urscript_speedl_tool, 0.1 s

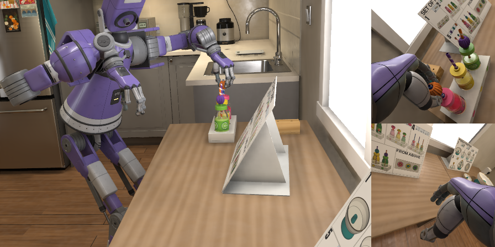R -190 322 1292, 0 100 1, 65 1 -76, 67, tips 15 6 125, 24 88 126, 7 88 125, -10 40 66. L 139 356 1768, 0 100 1, -69 0 72, 25, tips 16 -27 124, 24 -68 125, 6 -66 125, -10 -43 56. Base. Camera 548, -2 28 96, 100 6 0

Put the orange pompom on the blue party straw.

speedl(in_tool([0.000, 0.000, 0.000, 0.00, 0.00, 0.00]), a=5) # right
rq_move(77) # right
set_thumb([0.000, 0.000, 0.000]) # right
set_index([0.000, 0.000, 0.000]) # right
set_middle([0.000, 0.000, 0.000]) # right
set_ring([0.000, 0.000, 0.000]) # right
speedl(in_tool([0.001, -0.001, 0.026, 0.00, 0.00, 0.00]), a=5) # left
rq_move(228) # left
set_thumb([0.000, 0.000, 0.000]) # left
set_index([0.000, 0.000, 0.000]) # left
set_middle([0.000, 0.000, 0.000]) # left
set_ring([0.000, 0.000, 0.000]) # left
set_base([0.000, 0.000, 0.00])
